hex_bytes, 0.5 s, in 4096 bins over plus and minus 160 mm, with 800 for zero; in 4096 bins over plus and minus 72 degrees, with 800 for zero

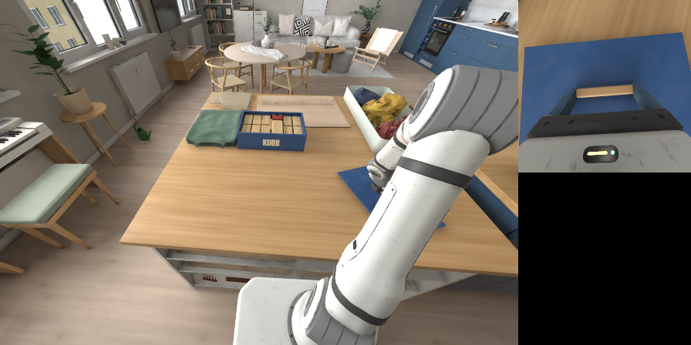R 510 588 456, 54 83 15, 28 -1 -96, 100. Base. Head 3 46. Camera 1465, 0 72 70, 100 0 0

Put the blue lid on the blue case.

9F766837B83F8207622F0800800800800800
